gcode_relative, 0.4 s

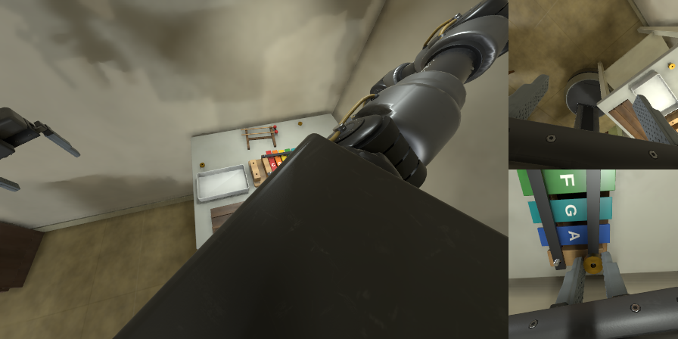R 107 -779 83, 0 0 -100, 91 -42 0, 23. L 589 102 373, 0 0 -100, 0 -100 0, 110. Base. Head -49 57. Camera 96 -52 691, 36 -41 -84, -75 -66 0

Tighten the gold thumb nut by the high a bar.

T1 G91 G1 X-0.1 Y-0.2 Z1.0 A0.1 B0.1 C-28.9 S16.8
